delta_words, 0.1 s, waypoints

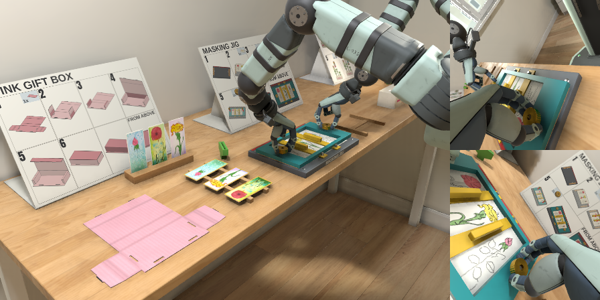R 321 484 1204, 0 100 -1, -83 0 55, 22, tips 12 22 104, 21 56 105, 5 58 105, -9 36 47. L 159 484 1033, 0 100 0, -90 0 -44, 22, tips 14 -22 104, 20 -57 105, 4 -56 105, -8 -36 47. Base. Camera 531, 0 43 90, 100 0 0

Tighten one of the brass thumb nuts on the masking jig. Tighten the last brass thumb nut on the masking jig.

R right 1 cw 45 tipright 1 close 15t502517495i498490497m500489496r500500500 L right 1 near 1 cw 44 close 15t501481494i498511497m501507498r500501501 B500500500
